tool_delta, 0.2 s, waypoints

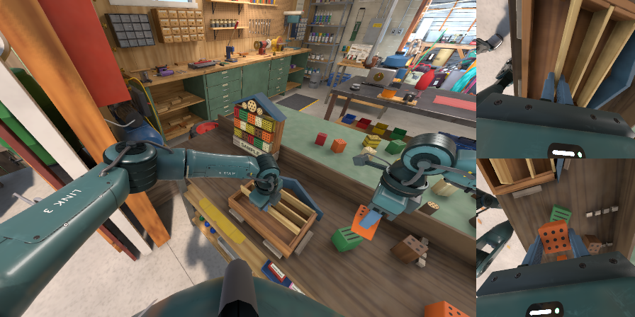R 341 394 237, 0 100 1, 71 -1 70, 48. L 100 508 344, 13 99 11, 71 -17 69, 7. Base. Head 0 40. Camera 584, 0 64 77, 100 0 0

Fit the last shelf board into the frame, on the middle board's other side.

R500500499500500500490 L501501504509501501493 B500500500
